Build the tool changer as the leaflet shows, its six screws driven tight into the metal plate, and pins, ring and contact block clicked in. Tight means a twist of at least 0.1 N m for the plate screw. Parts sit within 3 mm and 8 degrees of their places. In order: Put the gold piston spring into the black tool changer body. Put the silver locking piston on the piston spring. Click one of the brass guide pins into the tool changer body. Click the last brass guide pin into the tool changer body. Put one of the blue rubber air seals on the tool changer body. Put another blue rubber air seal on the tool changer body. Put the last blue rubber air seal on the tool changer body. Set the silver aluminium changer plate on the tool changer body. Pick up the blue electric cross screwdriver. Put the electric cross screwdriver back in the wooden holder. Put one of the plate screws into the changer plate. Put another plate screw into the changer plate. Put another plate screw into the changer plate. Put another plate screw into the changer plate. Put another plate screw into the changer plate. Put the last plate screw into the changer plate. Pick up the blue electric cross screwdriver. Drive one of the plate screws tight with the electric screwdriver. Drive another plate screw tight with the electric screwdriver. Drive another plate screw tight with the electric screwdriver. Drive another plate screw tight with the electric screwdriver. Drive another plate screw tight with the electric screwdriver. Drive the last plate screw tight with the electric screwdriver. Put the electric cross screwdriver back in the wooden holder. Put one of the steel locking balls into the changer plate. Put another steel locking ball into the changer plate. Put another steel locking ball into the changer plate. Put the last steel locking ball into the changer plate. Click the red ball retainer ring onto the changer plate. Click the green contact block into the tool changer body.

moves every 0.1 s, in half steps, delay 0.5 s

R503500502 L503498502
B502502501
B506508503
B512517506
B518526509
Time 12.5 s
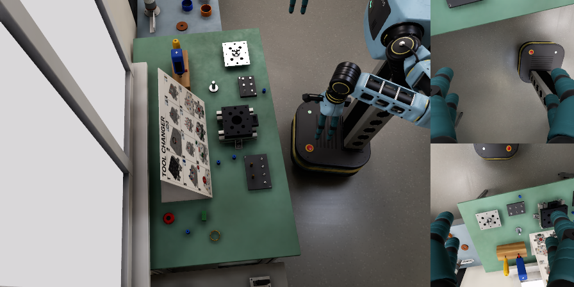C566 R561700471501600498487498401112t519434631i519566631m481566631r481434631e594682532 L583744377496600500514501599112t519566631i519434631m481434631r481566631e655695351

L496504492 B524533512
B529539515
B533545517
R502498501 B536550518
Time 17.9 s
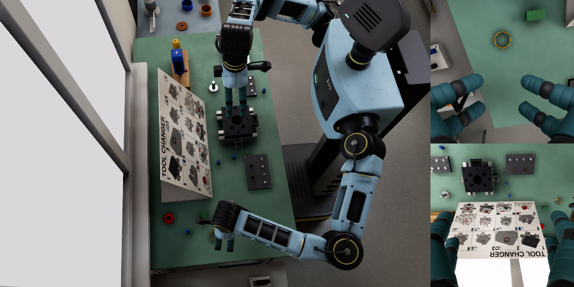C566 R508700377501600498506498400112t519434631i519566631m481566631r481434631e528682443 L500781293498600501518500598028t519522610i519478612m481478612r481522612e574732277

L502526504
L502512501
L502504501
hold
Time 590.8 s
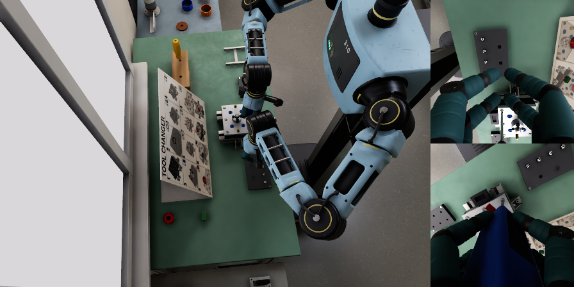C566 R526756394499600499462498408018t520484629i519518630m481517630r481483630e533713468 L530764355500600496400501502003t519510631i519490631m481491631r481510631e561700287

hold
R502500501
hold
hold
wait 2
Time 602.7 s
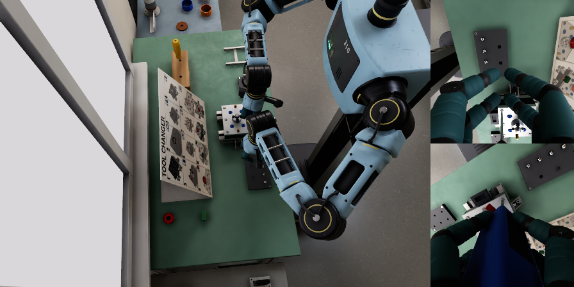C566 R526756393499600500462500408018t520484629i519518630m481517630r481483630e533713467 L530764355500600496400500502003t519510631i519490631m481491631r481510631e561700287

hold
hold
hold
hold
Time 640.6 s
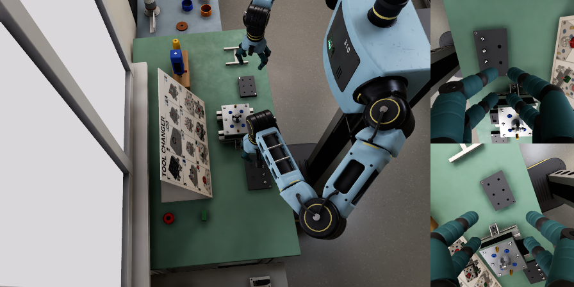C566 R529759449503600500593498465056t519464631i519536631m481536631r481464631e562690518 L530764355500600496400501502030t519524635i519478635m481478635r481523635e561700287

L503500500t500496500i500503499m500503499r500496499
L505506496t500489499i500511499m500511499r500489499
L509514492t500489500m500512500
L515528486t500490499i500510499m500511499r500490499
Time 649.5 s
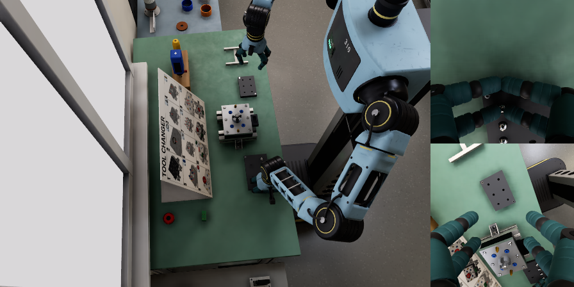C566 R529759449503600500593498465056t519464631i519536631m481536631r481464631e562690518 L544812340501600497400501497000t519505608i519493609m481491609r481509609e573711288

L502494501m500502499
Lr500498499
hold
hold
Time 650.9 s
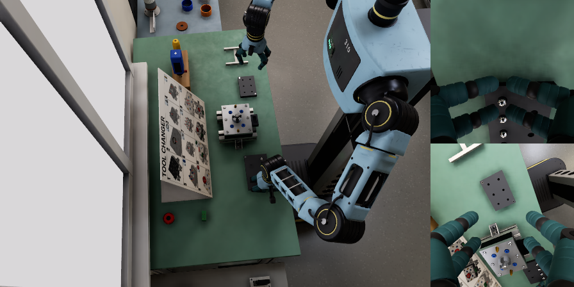C566 R529759449503600500593498465056t519464631i519536631m481536631r481464631e562690518 L544809340501600497400501497014t519515609i519485609m481485609r481515609e573710287

L501500498
L501502498
L501504498
L502506501
L502508501
hold
L500506500
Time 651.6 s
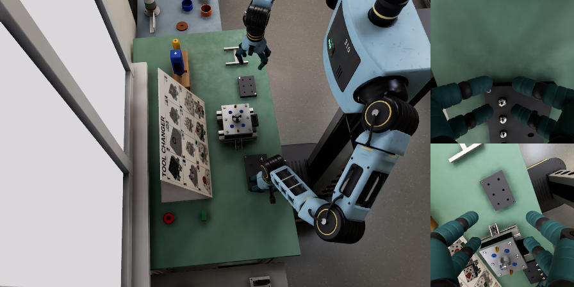C566 R529759449503600500593498465056t519464631i519536631m481536631r481464631e562690518 L544809340501600497400501497018t519517609i519482609m481483609r481517609e573710287

L501504498
L501506498
L501506498
L503506500
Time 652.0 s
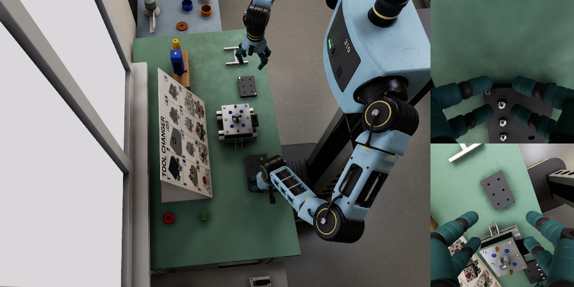C566 R529759449503600500593498465056t519464631i519536631m481536631r481464631e562690518 L544810340501600497400501497018t519517609i519482609m481483609r481517609e573711288

L503506500
hold
L503498500
Lm500500501
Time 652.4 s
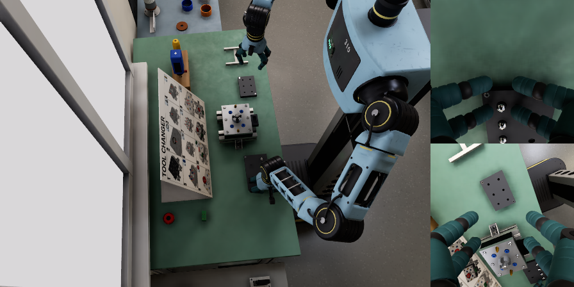C566 R529759449503600500593498465056t519464631i519536631m481536631r481464631e562690518 L544812340501600497400501497018t519517609i519482609m481483609r481517609e573712288

hold
L500500500
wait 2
Lt500495500i500505500m500505500r500495500
hold
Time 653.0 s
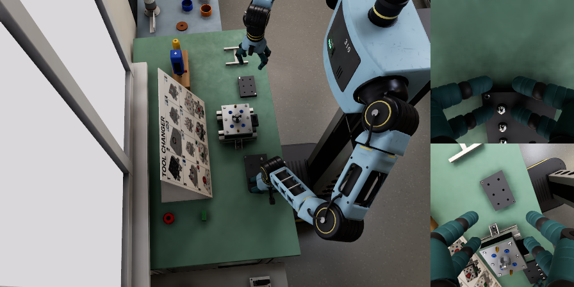C566 R529759449503600500593498465056t519464631i519536631m481536631r481464631e562690518 L544812340501600497400501497018t519517609i519482609m481483609r481518609e573712288

Li500505500m500505500
Lt500495500i500505500m500505500r500495500
Lt500495500i500505500m500505500r500495500
Li500505500m500505500
Lt500495500i500505500m500499500r500501500
Lt500496500i500505500r500501500
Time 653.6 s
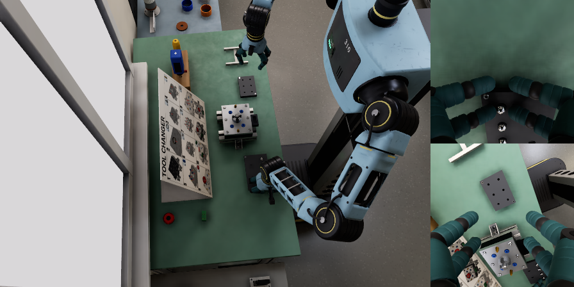C566 R529759449503600500593498465056t519464631i519536631m481536631r481464631e562690518 L544812340501600497400501497010t519513609i519487609m481487609r481513609e573712288

Lt500501500i500500499m500502499r500498499
Lt500502499
Lt500500499i500501498m500504499r500496499
Li500501499
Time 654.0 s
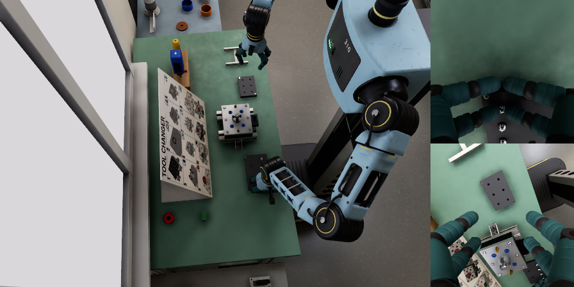C566 R529759449503600500593498465056t519464631i519536631m481536631r481464631e562690518 L544812340501600497400501497000t519507609i519492609m481489609r481511609e573712288

hold
Li500501500r500498499
hold
hold
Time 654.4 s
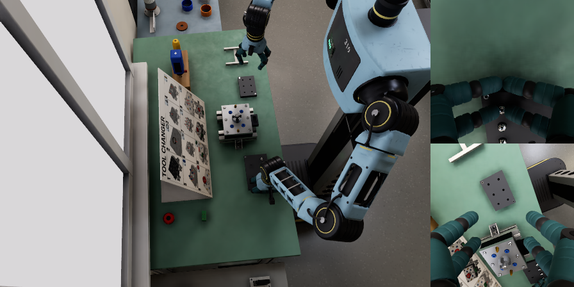C566 R529759449503600500593498465056t519464631i519536631m481536631r481464631e562690518 L544812340501600497400501497000t519508608i519492608m481490609r481510609e573712288

L503498500
hold
L503498500
L503498500
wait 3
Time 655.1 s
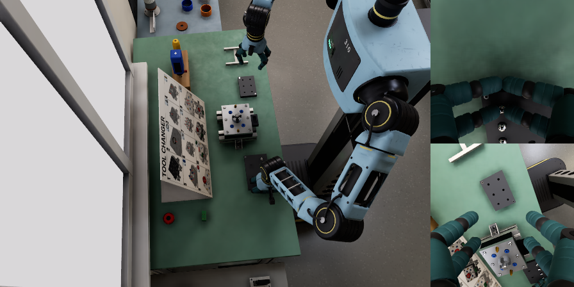C566 R529759449503600500593498465056t519464631i519536631m481536631r481464631e562690518 L544812340501600497400501497000t519507609i519493609m481490609r481510609e573712288

hold
hold
hold
hold
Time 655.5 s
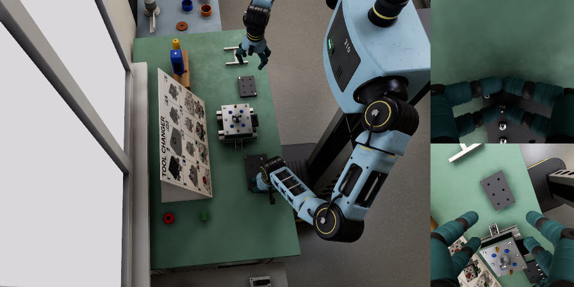C566 R529759449503600500593498465056t519464631i519536631m481536631r481464631e562690518 L544811340501600497400501497000t519507609i519493609m481491609r481510609e573711288

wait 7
L501498498i500502499m500503499r500497499
Lt500498498i500504497m500505497r500495497
L503496500
Lt500497499r500494497
Lt500497498i500504497m500506496r500494496
Lr500493495
Lt500497498i500505497m500507495
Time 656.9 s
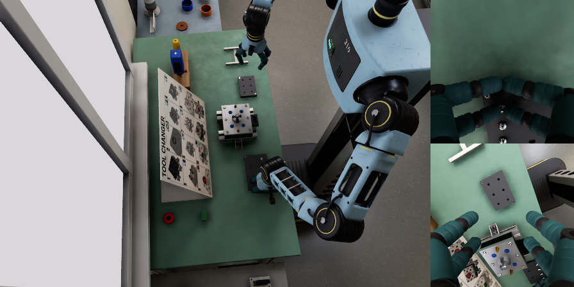C566 R529759449503600500593498465056t519464631i519536631m481536631r481464631e562690518 L544811340501600497400501497000t519507609i519493609m481491609r481509609e573711288

hold
hold
L500498500
L500496500
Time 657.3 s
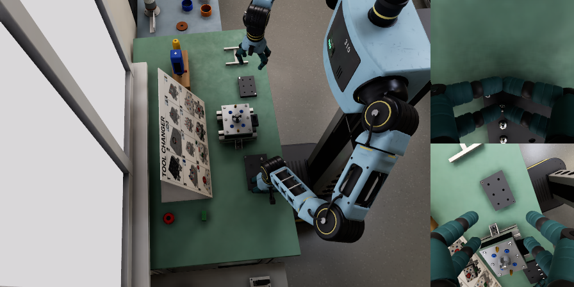C566 R529759449503600500593498465056t519464631i519536631m481536631r481464631e562690518 L544811340501600497400501497000t519506608i519494608m481491609r481509609e573711288

L502494501
L502494501
hold
hold
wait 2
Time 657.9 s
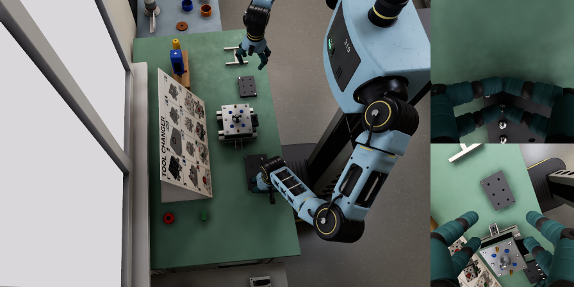C566 R529759449503600500593498465056t519464631i519536631m481536631r481464631e562690518 L544811340501600497400501497000t519506608i519494608m481491609r481509609e573711288

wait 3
L502490501
L502478501
L500458503
L500442507
L493428520
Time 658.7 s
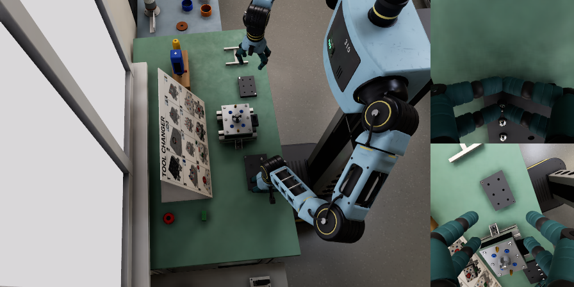C566 R529759449503600500593498465056t519464631i519536631m481536631r481464631e562690518 L544810340501600497400501497000t519506608i519494608m481491609r481509609e573711288

L489424534498498499500
L482428547m500504498r500496498
L478434556
L475444566
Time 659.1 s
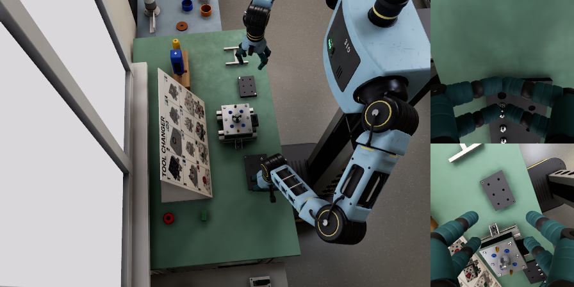C566 R529759449503600500593498465056t519464631i519536631m481536631r481464631e562690518 L544804341500600497400500497000t519506608i519494608m481494607r481506607e574708285

L472454574
L473462580i500505497e447518548
L471468578500498500500
L467474580
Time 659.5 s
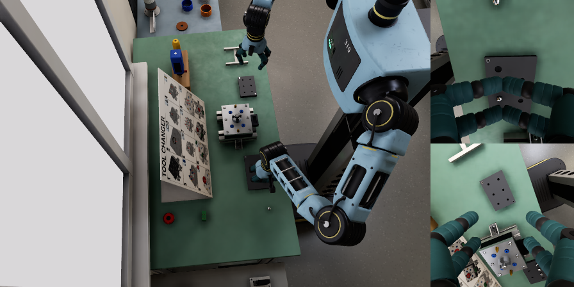C566 R529759449503600500593498465056t519464631i519536631m481536631r481464631e562690518 L541792348501600496400501497000t519506608i519494608m481494607r481506607e571707286

L463478582
L459486582
L460494580
L461502578
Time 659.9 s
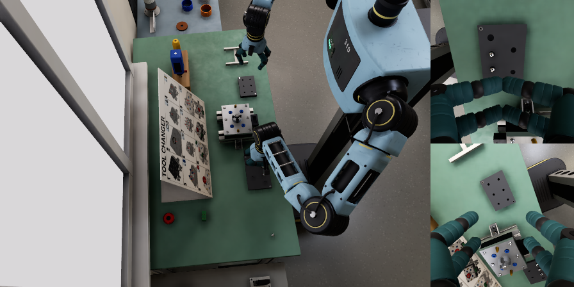C566 R529759449503600500593498465056t519464631i519536631m481536631r481464631e561690518 L536784361501600496400501496000t519506608i519494608m481494608r481506608e562710294

L462504577
L464504578500498503500
L467504578
L471504576
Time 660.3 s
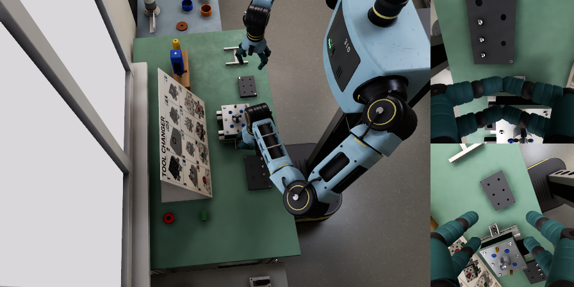C566 R529759449503600500593498465056t519464631i519536631m481536631r481464631e562690518 L529782375502600496400501496000t519506608i519494608m481494608r481506608e554714306

L474506571
L479506562
L483508550
L492508534
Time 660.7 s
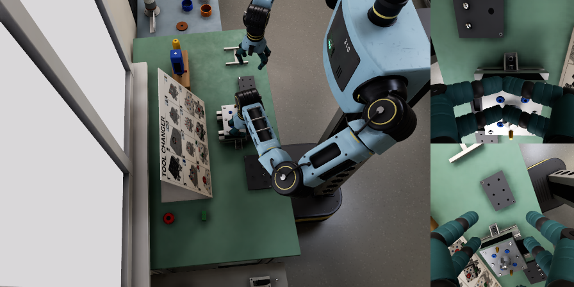C566 R529759449503600500593498465056t519464631i519536631m481536631r481464631e562690518 L522783389501600495400501495000t519506608i519494608m481494608r481506608e548716320

L497506520
L503502510
L502500504
hold
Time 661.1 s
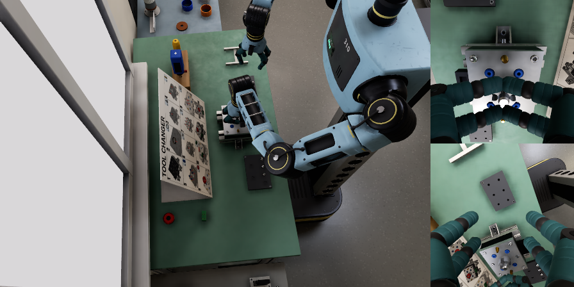C566 R529759449503600500593498465056t519464631i519536631m481536631r481464631e562690518 L518784401501600495400501495000t519506608i519494608m481494608r481506608e545716332

hold
hold
hold
hold
